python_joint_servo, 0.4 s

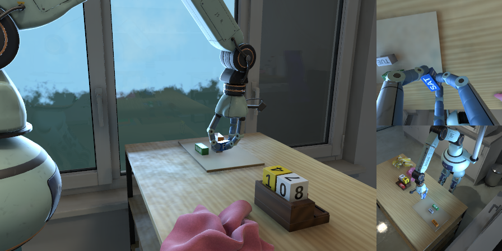R joints -7 46 87 4 43 134, 535 85 77, -5 6 -100, -65 -76 -1, 26, tips 0 -32 146, 0 0 143, -26 16 146. Torso joints 285. Base. Camera 98 -677 352, 37 90 -24, 93 -38 0
arm.servo_j([-0.121, 0.799, 1.514, 0.077, 0.748, 2.347])
arm.gripper.move(0.026)
arm.move_thumb(0.000, -0.032, 0.146)
arm.move_index(0.000, 0.000, 0.143)
arm.move_middle(-0.026, 0.016, 0.146)
torso.move(0.285)
base.move(0.000, 0.000, 0.000)

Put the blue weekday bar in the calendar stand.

arm.servo_j([-0.054, 0.829, 1.409, 0.047, 0.861, 2.068])
arm.gripper.move(0.011)
arm.move_thumb(0.000, -0.018, 0.141)
arm.move_index(-0.004, -0.002, 0.141)
arm.move_middle(-0.013, 0.001, 0.139)
